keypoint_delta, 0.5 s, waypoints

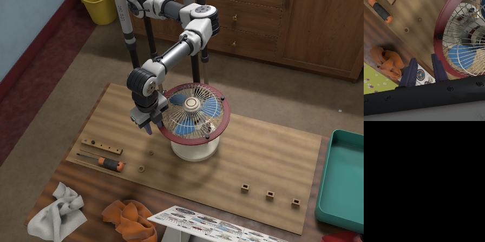R -176 1031 679, 0 100 0, 75 0 66, 29. Base. Camera 1297, -7 83 56, 100 8 0

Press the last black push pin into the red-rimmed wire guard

R345599553508499494487499512 B500500500
